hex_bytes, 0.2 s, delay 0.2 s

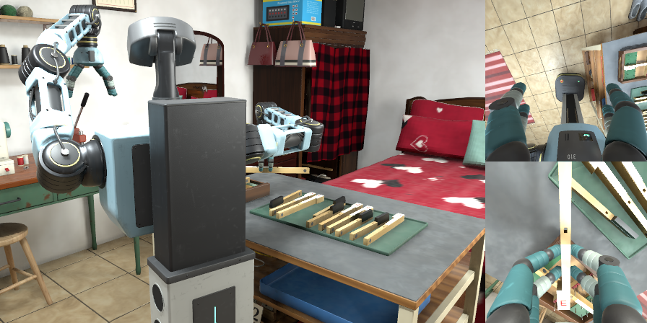R 91 400 1613, 0 100 -1, 1 -1 -100, 7, tips 19 -12 130, 19 12 131, -19 11 130, -19 -12 130. L -464 91 1314, 0 100 0, 83 0 56, 112, tips 19 66 131, 19 -66 131, -19 -66 131, -19 66 131. Base. Camera 520, 0 23 97, 100 0 0

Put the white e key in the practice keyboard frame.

6717E98027EF80A651FFF800800800800800800800800800800800800800800800800800800000800800800800800800800800800800800800800800800
